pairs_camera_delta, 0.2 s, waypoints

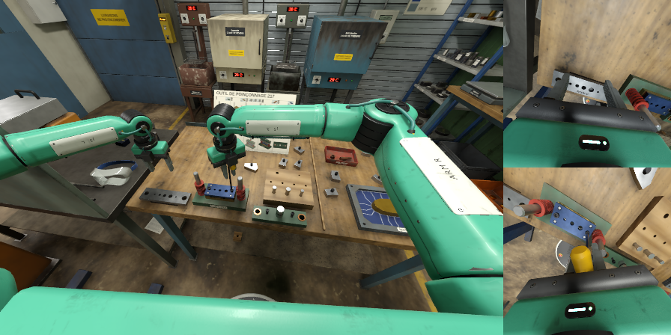R -79 21 596, -1 70 72, 85 -37 37, 19. L -368 3 686, 0 70 71, 100 -2 2, 68. Base. Head 3 46. Camera 610, 0 -70 -72

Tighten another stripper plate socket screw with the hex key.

R: position x=+0 y=+5 z=+6 grip=-7 | base forward=+0 left=+0 turn_left=+0.0 | head pan=+0.1 tilt=+0.0
